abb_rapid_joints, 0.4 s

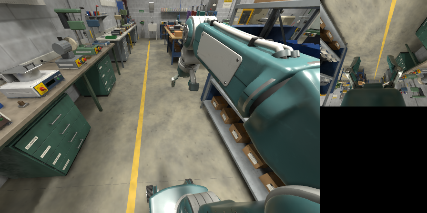R joints 0 -12 96 0 76 0, 402 0 397, 34 0 -94, 0 100 0, 60. Base. Head -8 42. Camera 24 143 630, 74 -10 -67, -14 -99 0
MoveAbsJ [0.3,-12.2,96.3,0.2,75.8,0.0], vmax, fine, tool0;
g_MoveTo 60.3;
Set_base [0.0,0.0,0.0];
Set_head [-8.0,42.0];

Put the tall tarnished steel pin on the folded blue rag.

Set_base [129.2,-6.4,1.2];
